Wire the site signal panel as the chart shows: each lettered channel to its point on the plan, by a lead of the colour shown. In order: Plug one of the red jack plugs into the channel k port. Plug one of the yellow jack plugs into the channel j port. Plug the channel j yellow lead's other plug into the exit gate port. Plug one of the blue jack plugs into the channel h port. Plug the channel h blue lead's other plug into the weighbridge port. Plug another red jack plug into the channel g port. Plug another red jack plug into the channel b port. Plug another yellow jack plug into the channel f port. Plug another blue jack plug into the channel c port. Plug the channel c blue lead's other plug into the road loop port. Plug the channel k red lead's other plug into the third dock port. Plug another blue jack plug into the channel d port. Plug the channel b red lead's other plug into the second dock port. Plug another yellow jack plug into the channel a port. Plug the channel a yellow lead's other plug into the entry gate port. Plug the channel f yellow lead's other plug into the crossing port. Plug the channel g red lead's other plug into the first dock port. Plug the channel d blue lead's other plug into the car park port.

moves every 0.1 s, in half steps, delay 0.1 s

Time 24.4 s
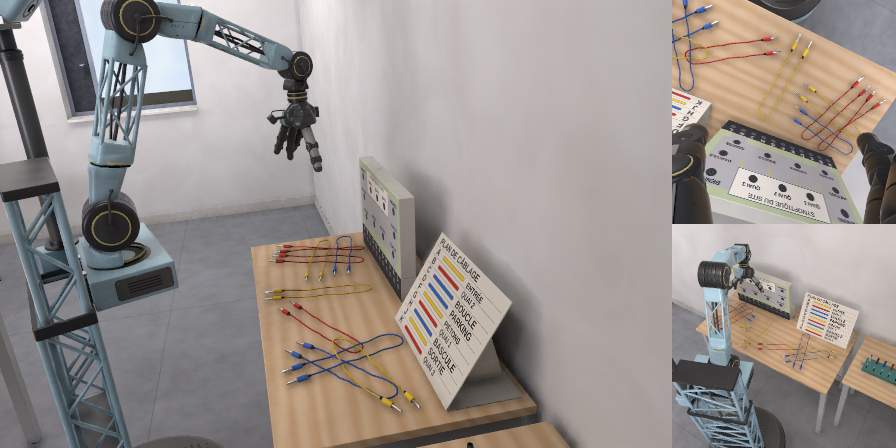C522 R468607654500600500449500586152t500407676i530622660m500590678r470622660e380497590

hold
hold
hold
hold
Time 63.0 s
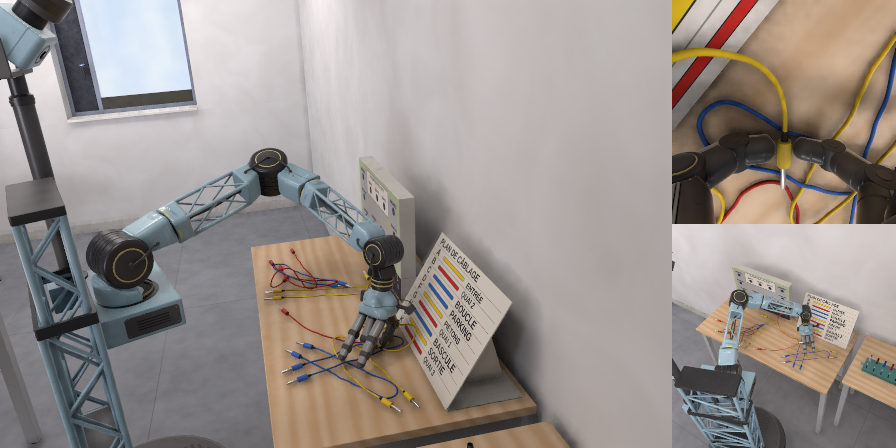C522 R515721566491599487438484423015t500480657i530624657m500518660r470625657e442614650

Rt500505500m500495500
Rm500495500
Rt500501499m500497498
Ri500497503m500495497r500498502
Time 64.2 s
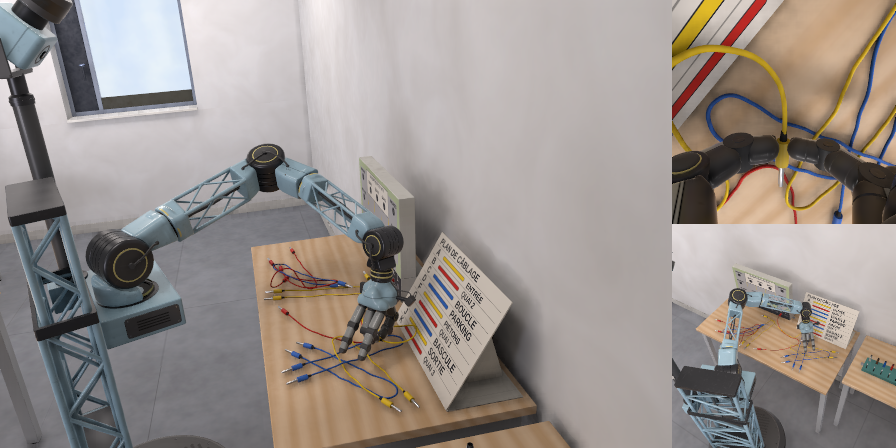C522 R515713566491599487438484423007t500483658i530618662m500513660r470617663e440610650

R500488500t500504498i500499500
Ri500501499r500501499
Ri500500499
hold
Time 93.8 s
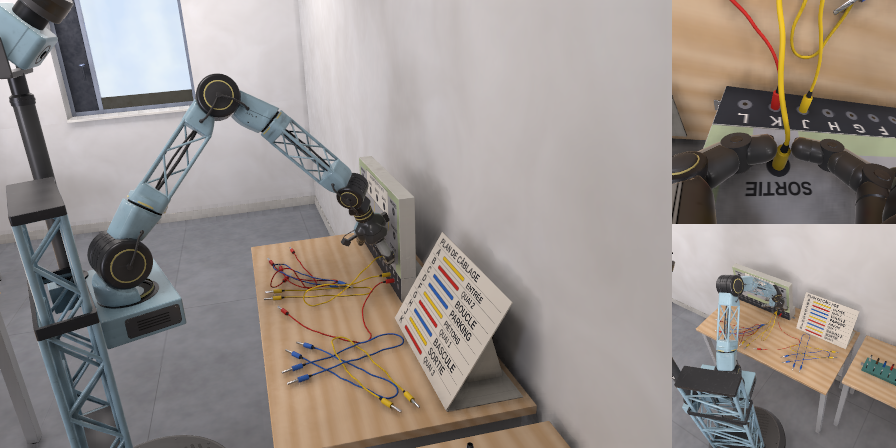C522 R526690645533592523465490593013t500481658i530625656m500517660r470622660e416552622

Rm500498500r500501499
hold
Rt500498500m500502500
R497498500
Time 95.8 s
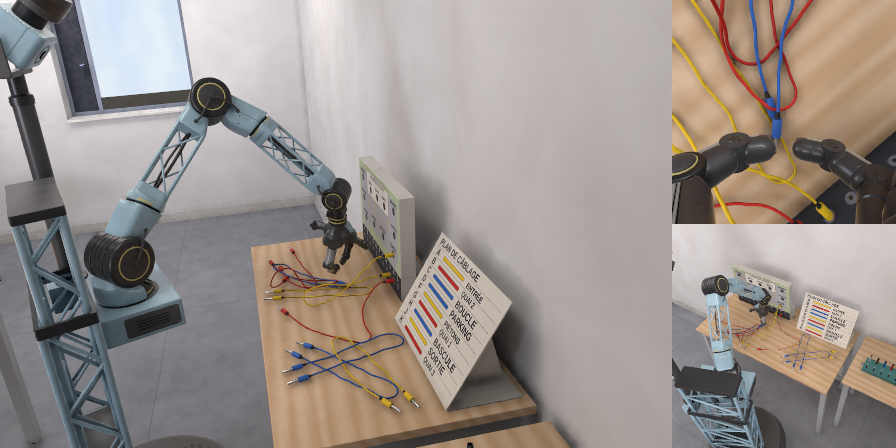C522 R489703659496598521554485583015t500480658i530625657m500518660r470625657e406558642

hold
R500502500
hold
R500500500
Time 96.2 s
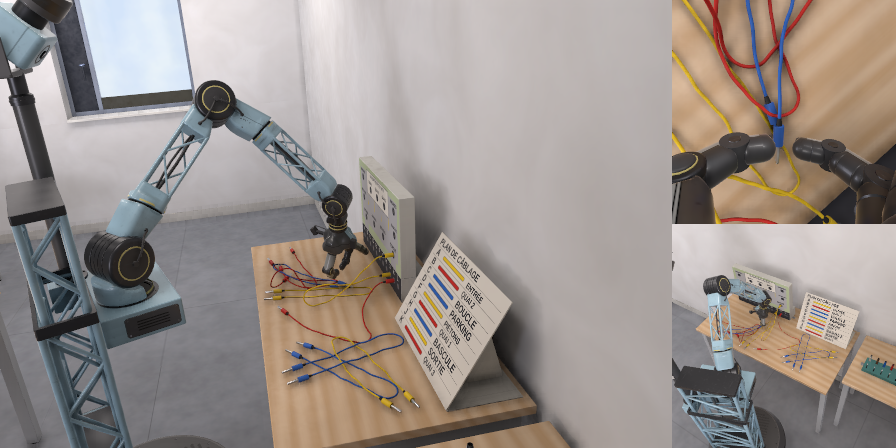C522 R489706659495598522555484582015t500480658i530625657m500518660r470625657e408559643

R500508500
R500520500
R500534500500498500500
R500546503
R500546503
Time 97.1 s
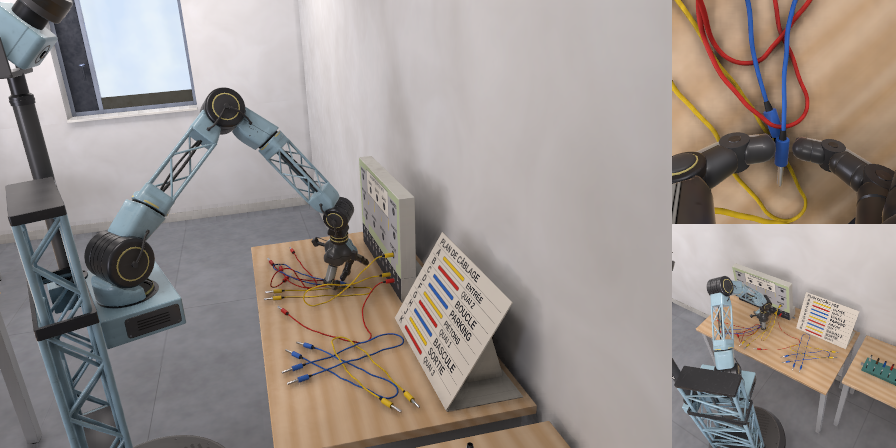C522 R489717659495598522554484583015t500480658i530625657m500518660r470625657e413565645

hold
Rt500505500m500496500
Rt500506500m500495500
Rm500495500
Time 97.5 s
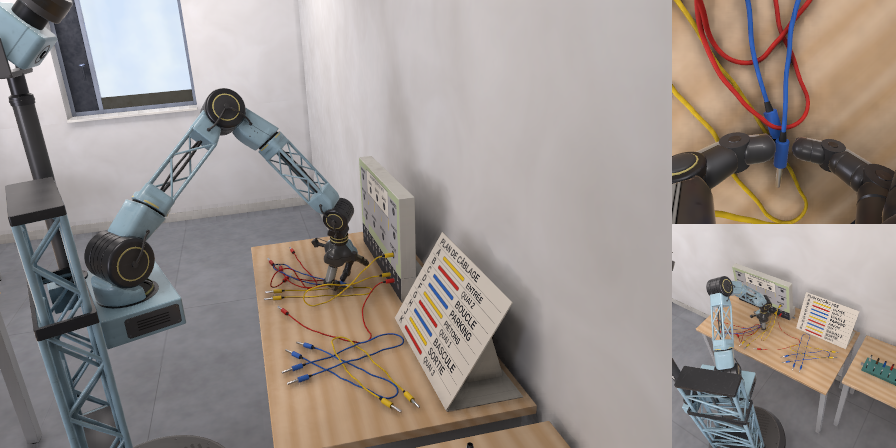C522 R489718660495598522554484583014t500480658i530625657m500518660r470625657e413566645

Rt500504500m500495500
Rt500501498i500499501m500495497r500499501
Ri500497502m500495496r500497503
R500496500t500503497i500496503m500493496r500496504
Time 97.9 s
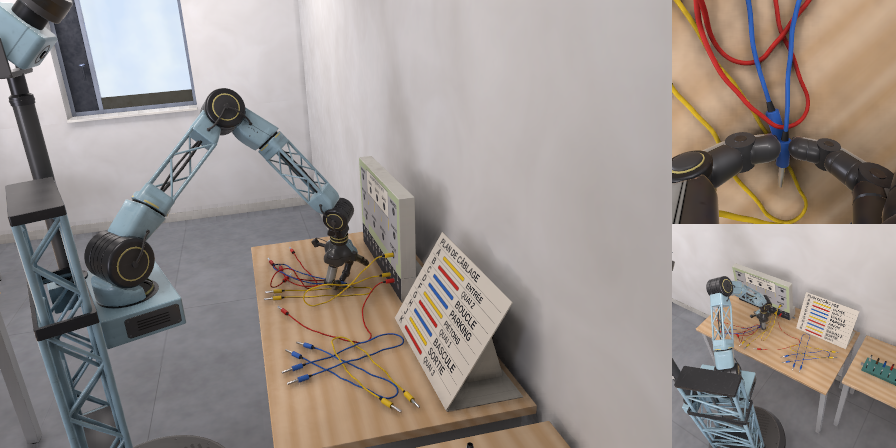C522 R489718660495598522554484582007t500484659i530625657m500514661r470625657e413566645

R500490500t500504498i500497503m500495498
R502478499i500495504
R500466497
R500456497
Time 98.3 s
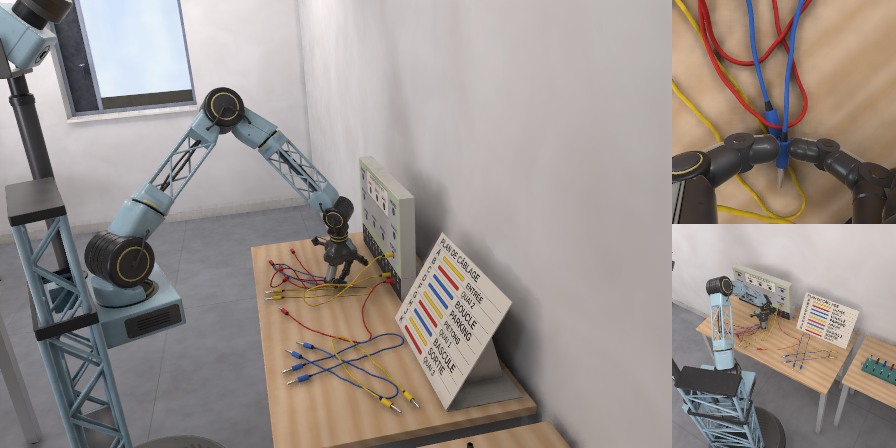C522 R489716659495598522554484582006t500484658i530621661m500514660r470621660e412564645

R500452500
R501460502i500498501m500493497r500498501
Rt500504498i500497502r500498502
Rt500505498i500497502m500492496r500496503
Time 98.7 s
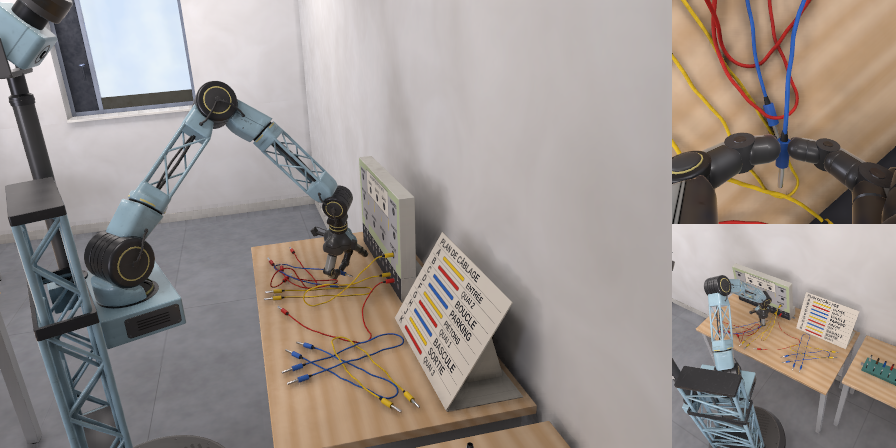C522 R489707659496597522554484582006t500484658i530616664m500514660r470620661e408559642

Rt500505497i500497502m500491495r500494504
Rt500506497i500497502r500496503
Ri500497503m500490495r500495503
R496490501i500497503m500489494r500495503
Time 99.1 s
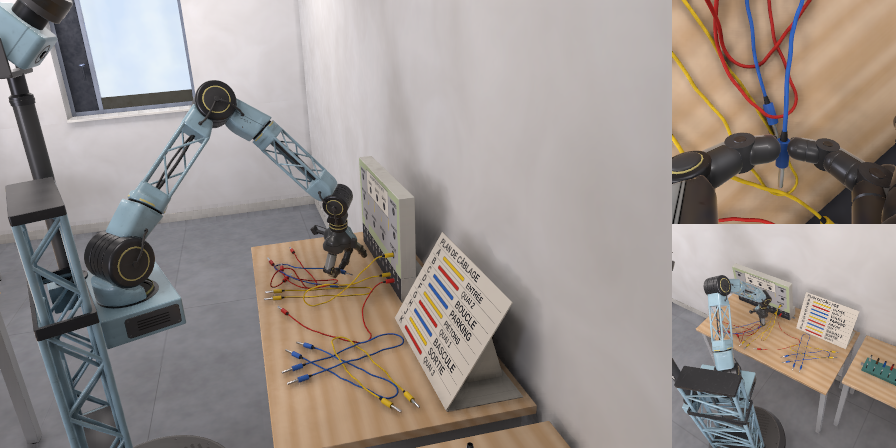C522 R489706659495598522554484583006t500484658i530613666m500513660r470614665e408559642

R490472503499498498500t500507496i500496502m500488493r500494504e474484503
R481444508496498495500i500498501m500487493r500496503
R473418514495498494500t500508496i500499501r500496502
R470398516494498492500i500497502m500486492r500497502
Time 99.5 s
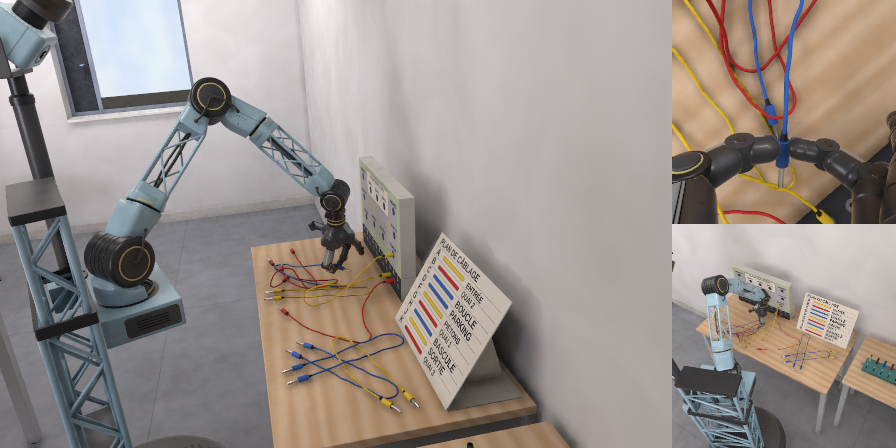C522 R487701660496598521553484583005t500484658i530608669m500513660r470609669e403556642

R471390515492496493500t500509495m500485491r500497502e415446483
R470390516492496493500i500498501m500484491r500497502e417452481
R471390518492496493500t500510494i500498501m500484490e419454475
R470388516492494493500i500497502m500483490r500497502e423456466
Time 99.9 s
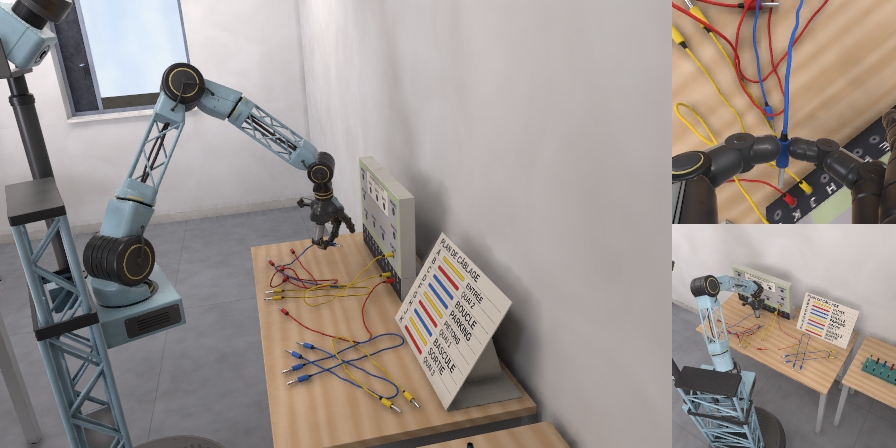C522 R481680663501599517551485585005t500485658i530606671m500513660r470605671e387544638

R470386516492494493500e428458463
R468388515492494493500t500511494i500496502m500482489r500496502e432460459
R471388512492492493500t500512493i500498501m500481488r500497501e440464456
R474390513492492493500i500498501m500480488r500497501e447470455
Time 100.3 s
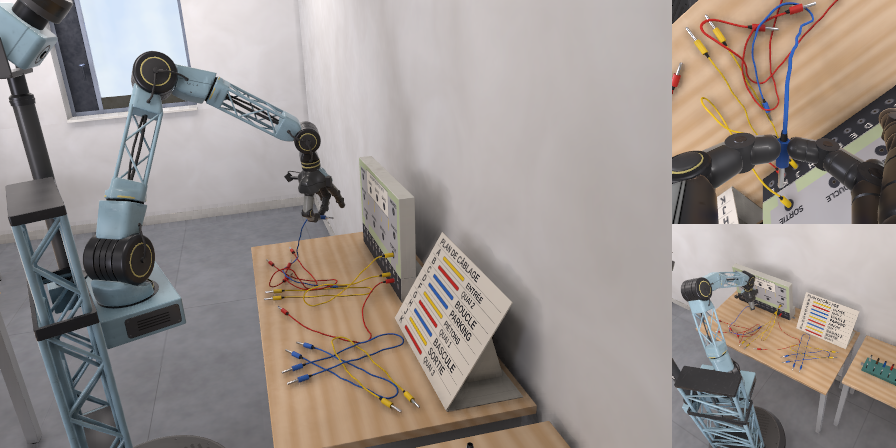C522 R475657666506599512547486587005t500485658i530603673m500513660r470602673e371535630

R474390515492494493500i500497501m500479487r500497501e451472454
R474390518492494493500e457476455
R476386519494492492500t500513492i500496502m500479486r500497502e463478456
R481386515495492494500i500496502r500497501e471480457
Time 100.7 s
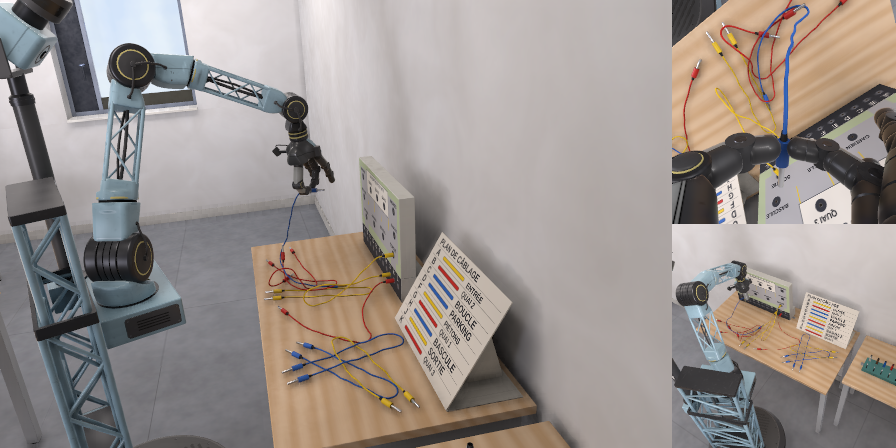C522 R469634669511599508542488590005t500485658i530599674m500513661r470598675e361529620

R485384510496492495500e482482458
R489382506496492498500e490488465
R495380507497492500500e495492474
R495378507497492500500e499496483
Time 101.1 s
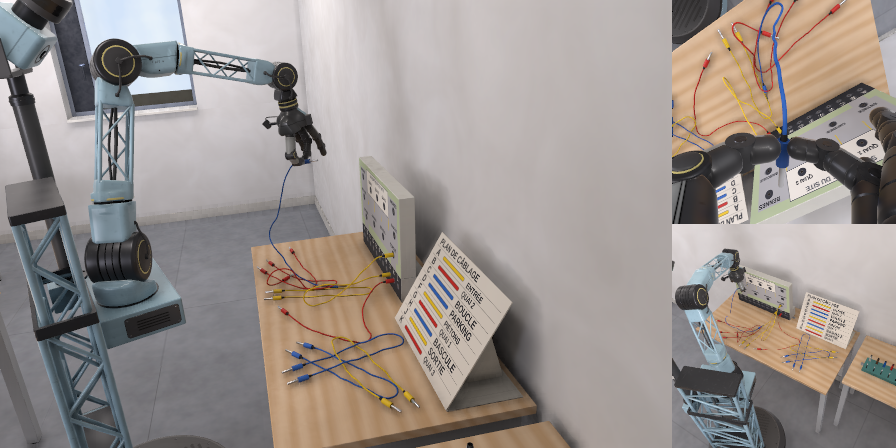C522 R466611671515599507536488592005t500485658i530595676m500513661r470595676e356525610

R494378505499492498500e499496486
R491382502499492498500
R493388498499492498500
R498394484497492500500
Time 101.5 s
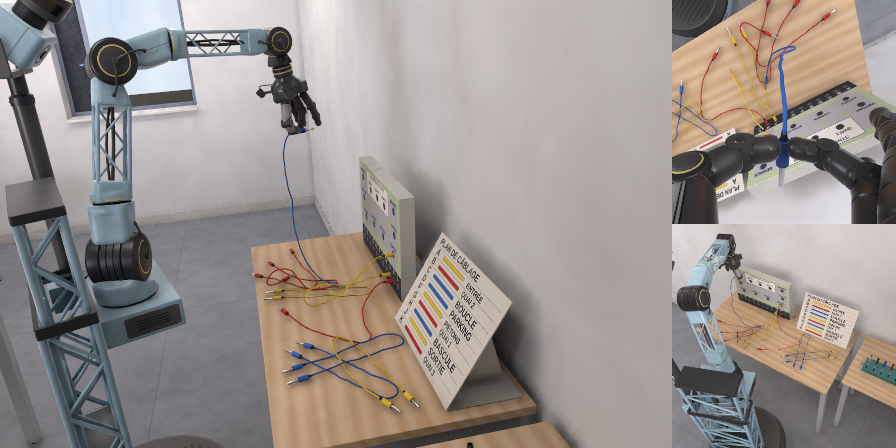C522 R465586672516598507531488594005t500485658i530595676m500513661r470595676e356524606

R502398460497492500500
R506404439498492501500
R507408428500492500500
R510412426500492500500
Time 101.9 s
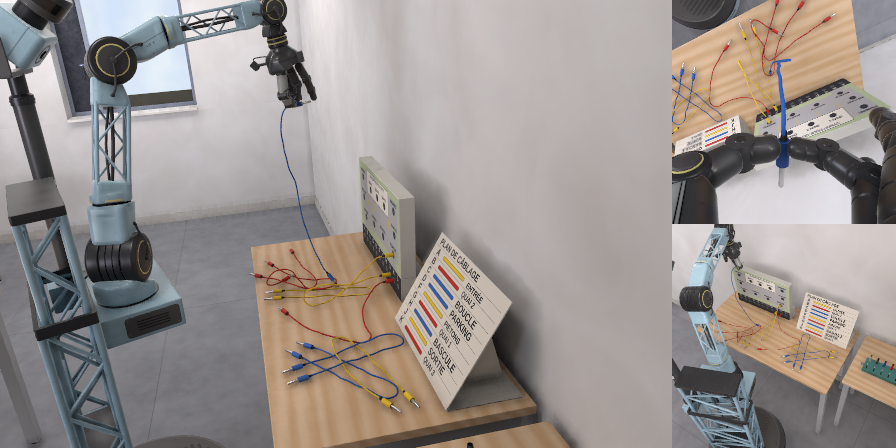C522 R464565665516598507525489596005t500485658i530595676m500513661r470595676e357523601

R510412426498492501500
R514422420498492501500e511500494
R515440412498492501500
R512462399498492501500
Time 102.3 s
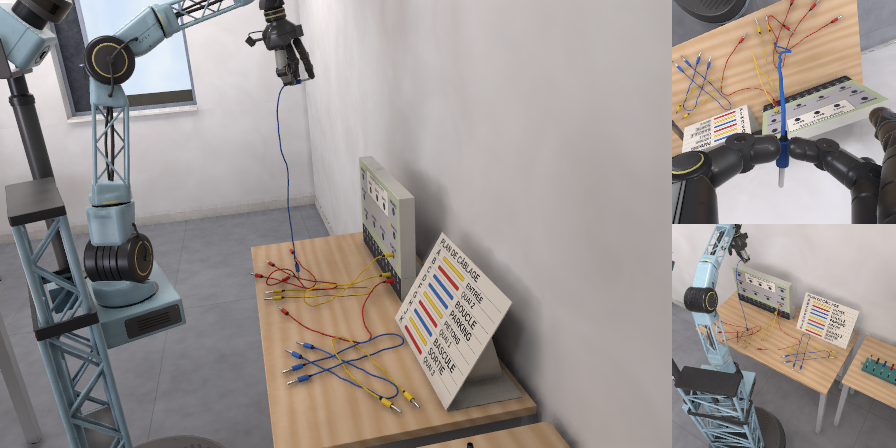C522 R466548650516598508520489597005t500485658i530595676m500513661r470595676e359522596

R513480383498492501500
R515494379500492500500
R516498381500492500500
R518500387500492500500
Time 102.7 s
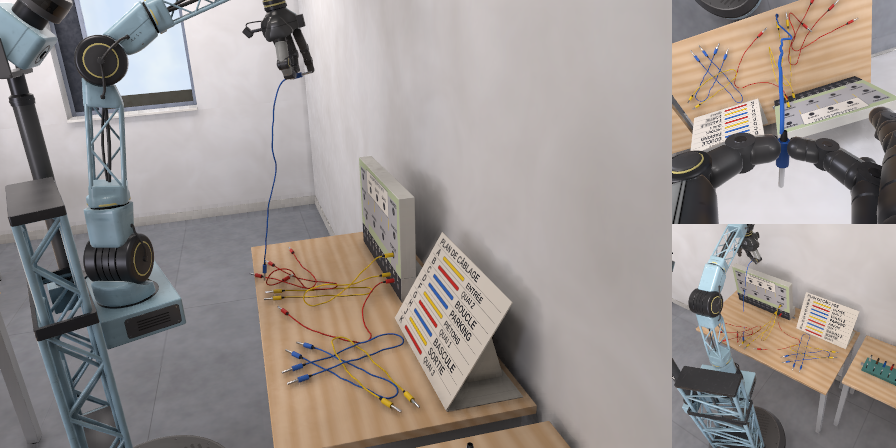C522 R469542627515598509514489598005t500485658i530595676m500513661r470595676e359520584

R519502391498494501500
R516502391497494500500
R516502388497492500500
R515504384500492500500
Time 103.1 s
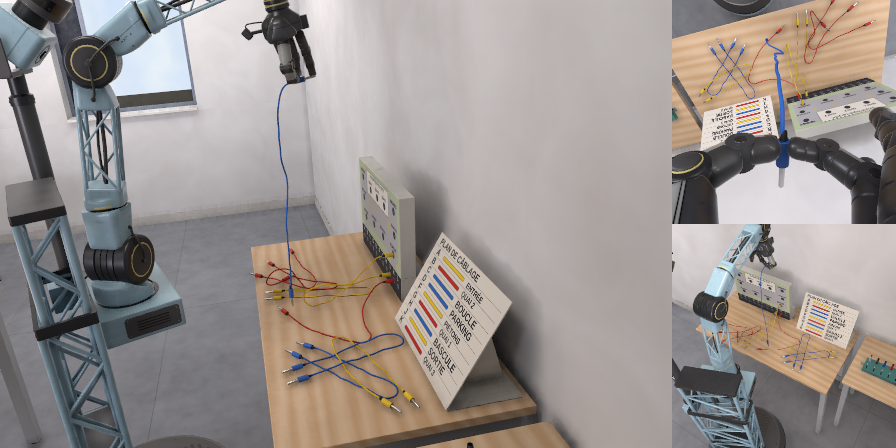C522 R472543604515598510508489599005t500485658i530595676m500513661r470595676e358520576

R517506385500492500500
R514506385497492500500
R510504383497492500500
R507504393498494501500e519502534
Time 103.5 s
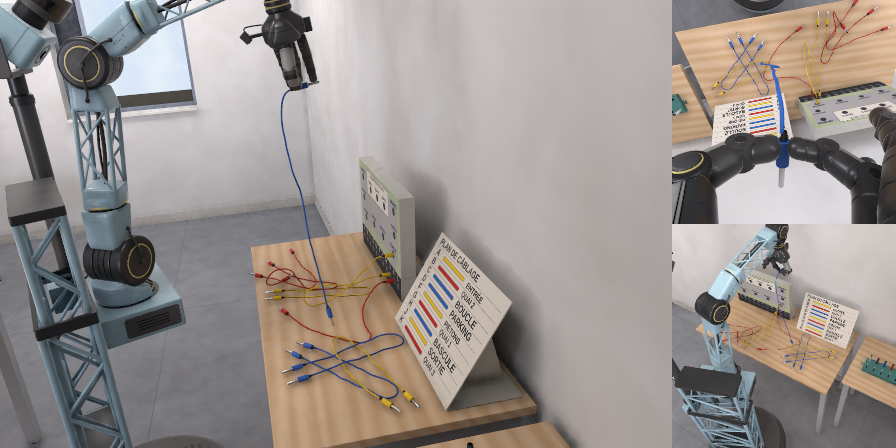C522 R475544581514598511502489599005t500485658i530595676m500513661r470595676e358520574

R508502413500496500500e526504546
R507502431497496500500e531506547
R507500438497496500500
R510498439497496500500
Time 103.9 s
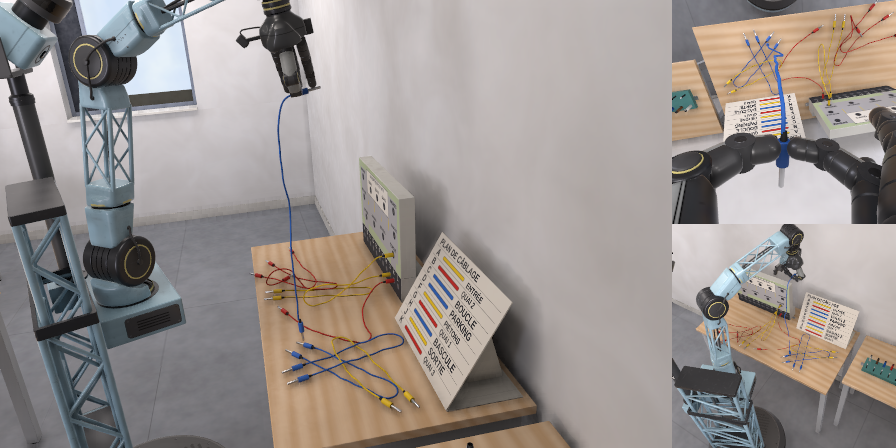C522 R476544562514598511498489599005t500485658i530595676m500513661r470595676e363521581

R510498441500496500500
R511498446500496500500
R511498443
R510500439498496501500
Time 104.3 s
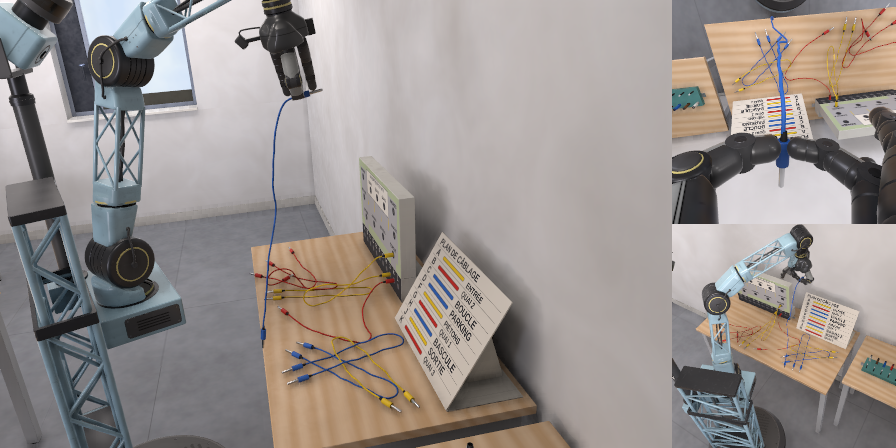C522 R477544549514598512495489599005t500485658i530595676m500513661r470595676e372522585

R509500434498496501500
R510500431500496500500e555514495
R510500429499496498500e555516490
R510500429499496498500e555516482
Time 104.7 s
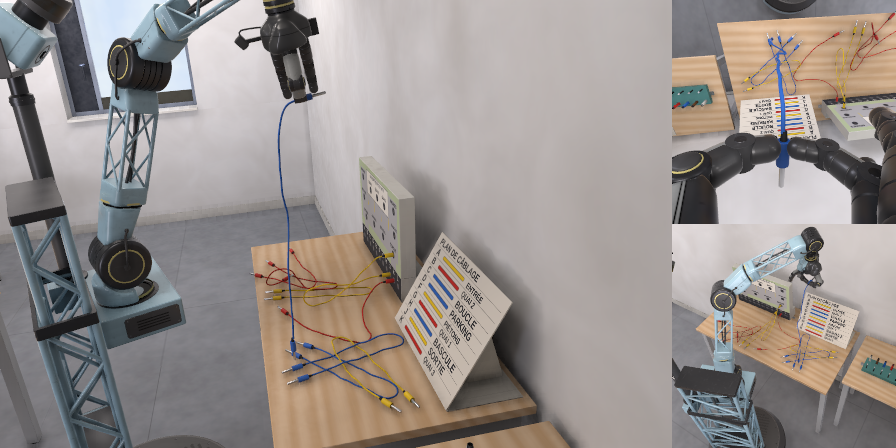C522 R479544536513598512492489599005t500485658i530595676m500513661r470595676e383525585

R510500429497496500500
R510502429498496501500
R510504426500494500500
R511504423500494500500
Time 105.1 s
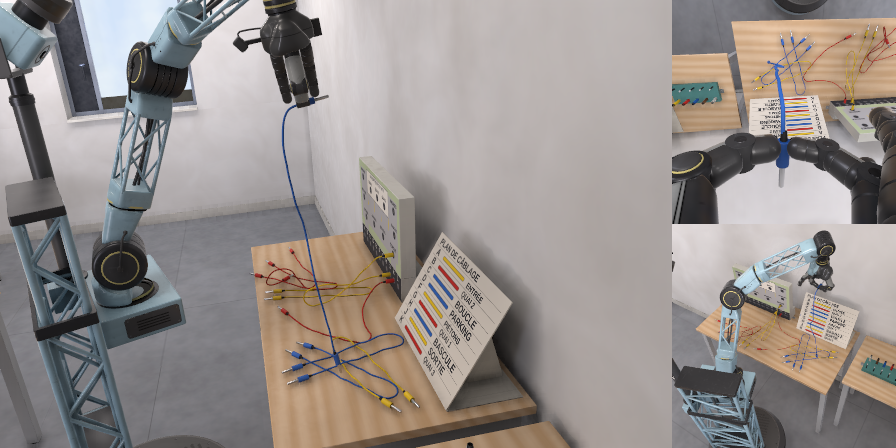C522 R481544522512599512488490599005t500485658i530595676m500513661r470595676e394529580

R511508423500494500500
R512514427500494500500
R513530452499494498500e505504468
R509556495499496498500
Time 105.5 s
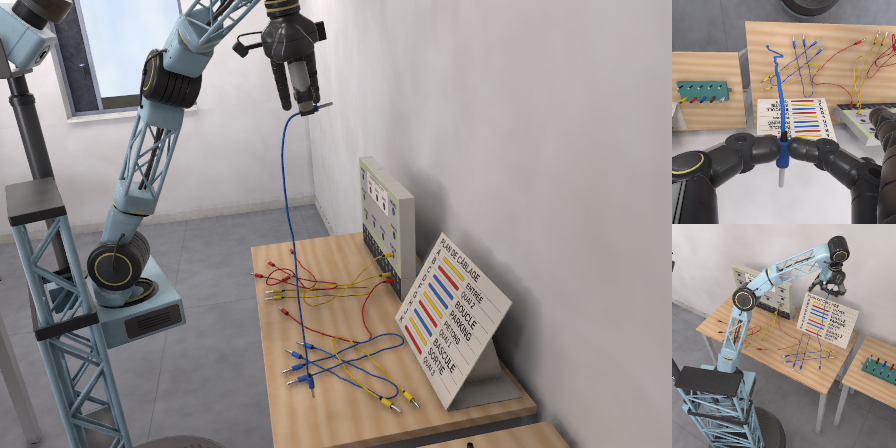C522 R483546506512598513484489598005t500485658i530595676m500513661r470595676e404533569

R504576540499496498500e437470537
R503592569e413462535
R504596573e405462521
R501590576500498500500
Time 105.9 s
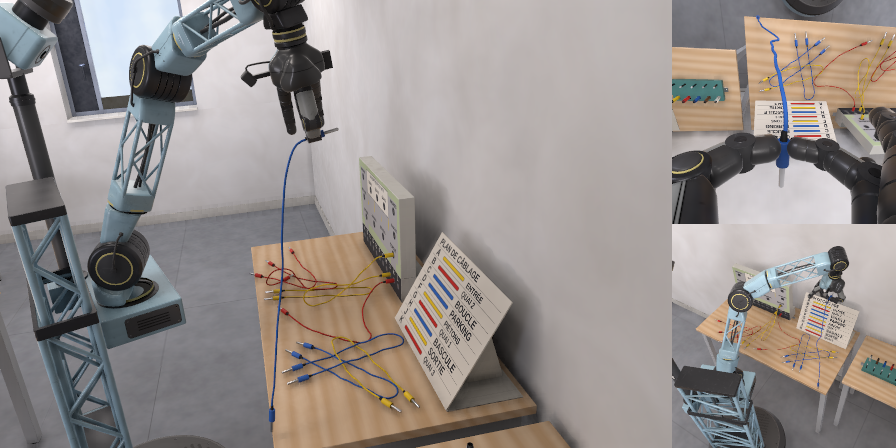C522 R485560510512598513481489598005t500485658i530595676m500513661r470595676e394529572

R502584580499496498500
R504578583
R504572583
R505568588
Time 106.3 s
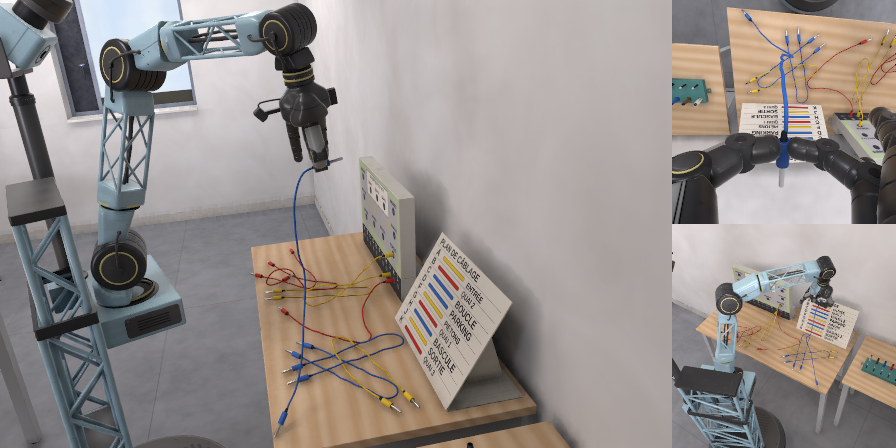C522 R486579526512598513479489597005t500485658i530595676m500513661r470595676e379524576

R508570591
R508570591
R505570590
R504570593
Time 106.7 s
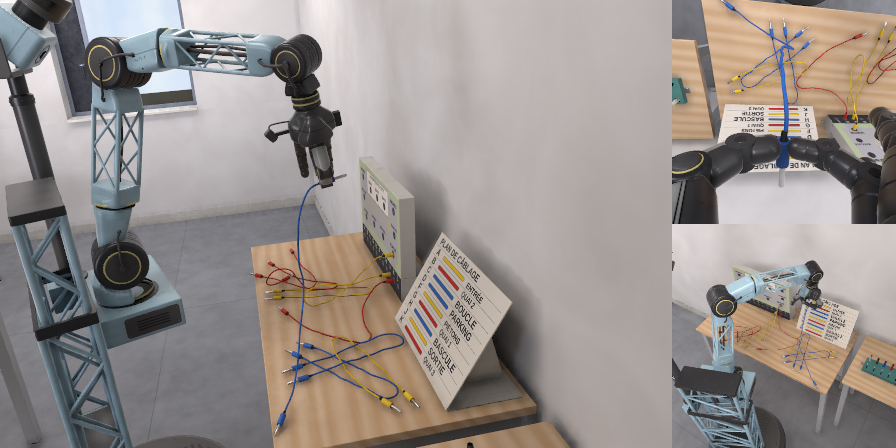C522 R488593544512598513479490597005t500485658i530595676m500513661r470595676e372522577

R504568593
R508570591
R508572588
R505572588
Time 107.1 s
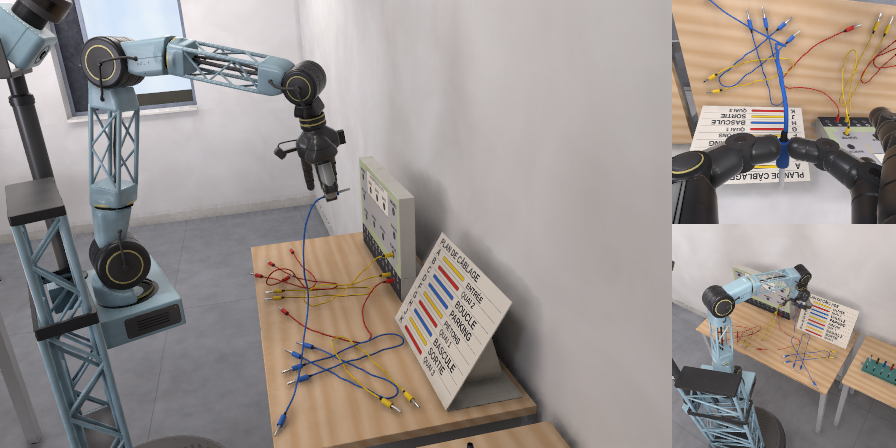C522 R489608563512598513480490597005t500485658i530595676m500513661r470595676e370521579

R499568587
R501568588
R504568589
R505572590e524508540
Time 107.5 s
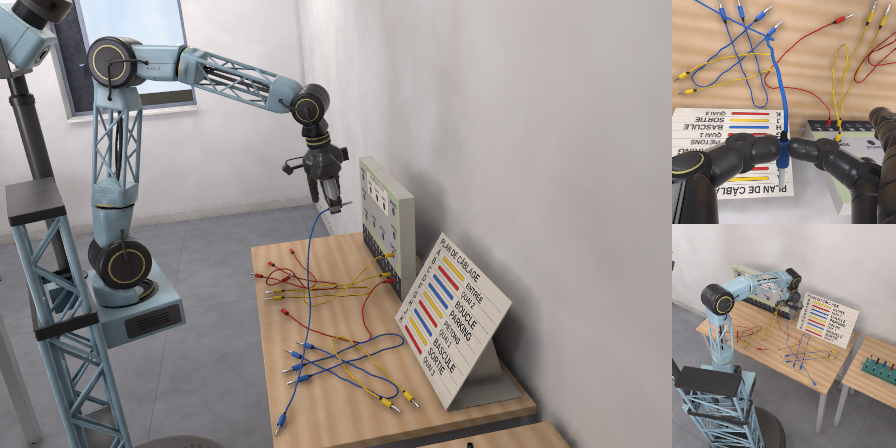C522 R490622581512599513480490597005t500485658i530595676m500513661r470595676e372522583

R504574589
R506572589
R507558573
R504530540
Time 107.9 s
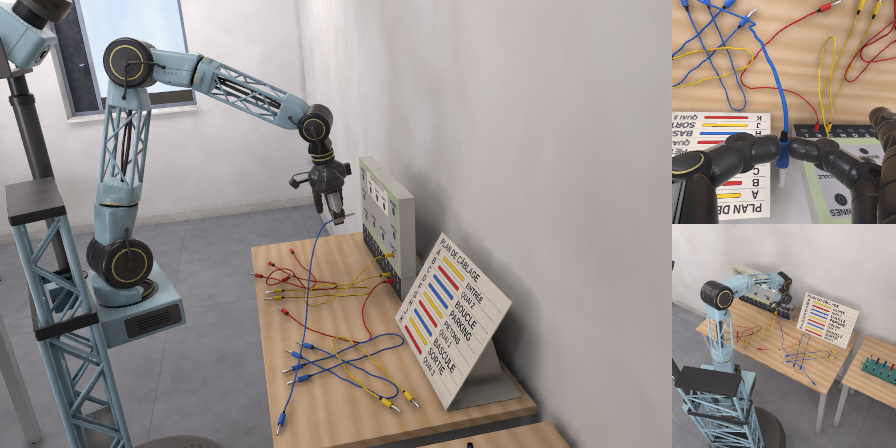C522 R491637599512599513480490597005t500485658i530595676m500513661r470595676e377524591

hold
hold
hold
hold
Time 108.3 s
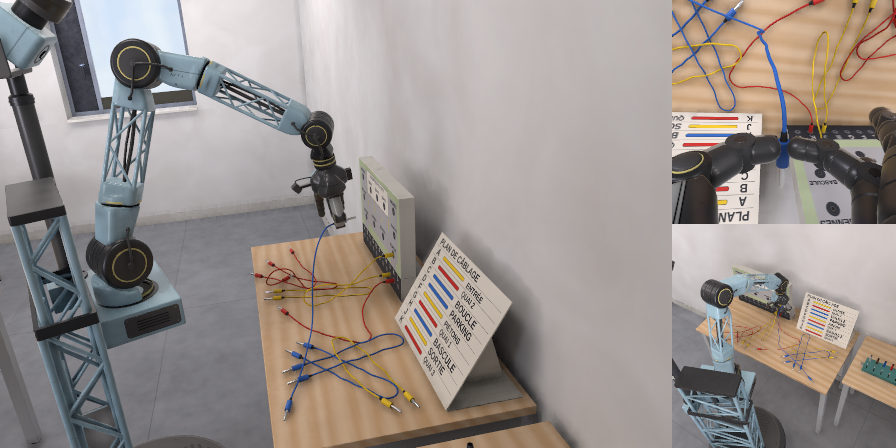C522 R492641604512598513479490597005t500485658i530595676m500513661r470595676e379525594

R503530536
R506560572
R507580596
R504578593t500512493m500478485r500500501
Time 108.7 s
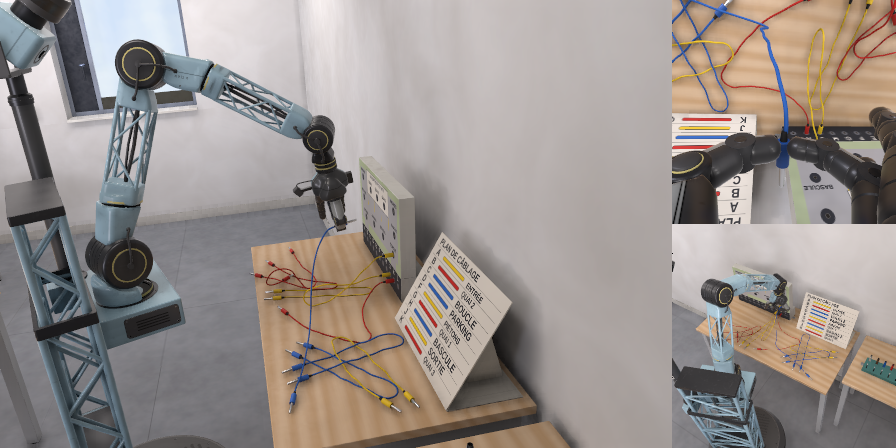C522 R493647611512598513479489597005t500485658i530595676m500513661r470595676e382526597

R506576582499500498500
R510578581498500497500e532532567
R509578579496500495500
R506578579496500495500
